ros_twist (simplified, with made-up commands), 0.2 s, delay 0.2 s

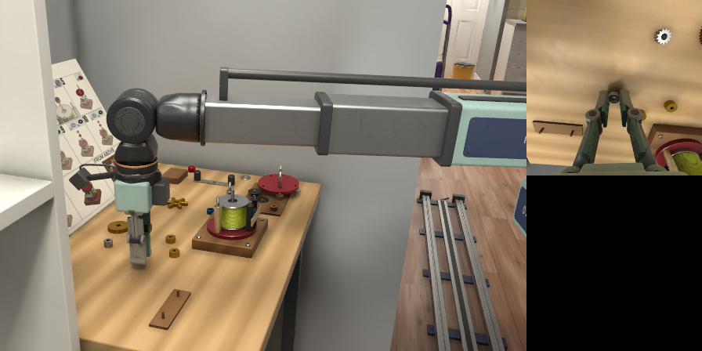R 815 115 30, 0 0 -100, 3 -100 0, 15. Base. Camera 557 847 466, 8 -93 -36, -99 -10 4

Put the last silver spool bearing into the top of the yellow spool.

twist: {linear: {x: -0.128, y: -0.128, z: 0.126}, angular: {x: 0.01, y: -0.01, z: -0.19}}
gripper: {position: 0.009}
cmd_vel: {linear: {x: 0.000, y: 0.000}, angular: {z: 0.00}}
